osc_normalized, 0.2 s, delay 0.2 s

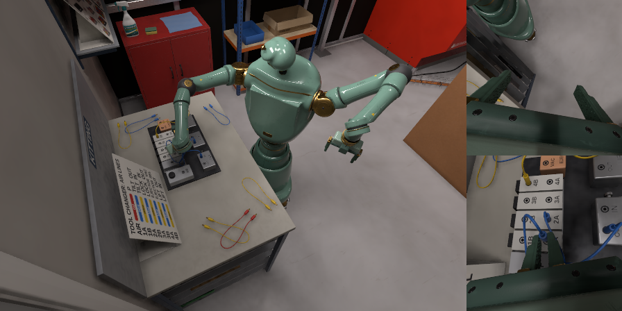R 542 -374 958, -23 -58 -78, -93 37 -1, 12. L 284 392 1118, -14 -3 -99, 1 100 -3, 110. Base. Camera 1112 326 2020, -52 -30 -80, -51 86 0

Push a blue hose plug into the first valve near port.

[-0.006, -0.002, -0.009, 0.000, 0.000, 0.000, 1.00, 0.000, 0.000, 0.000, 0.000, 0.000, 0.000, -1.00, 0.000, 0.000, 0.000]
